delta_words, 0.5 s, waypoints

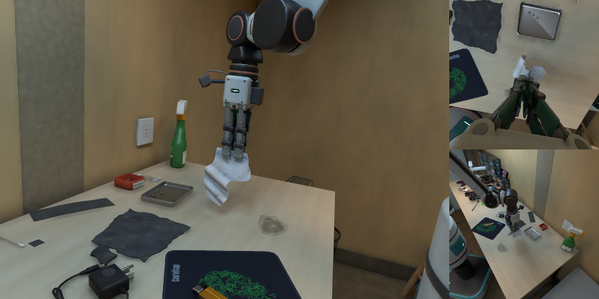R 36 143 672, -1 100 0, 34 0 94, 4. Camera 296, 2 21 98, 99 -10 0

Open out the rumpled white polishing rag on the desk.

R right 23 down 63 away 50 tipaway 0 close 4
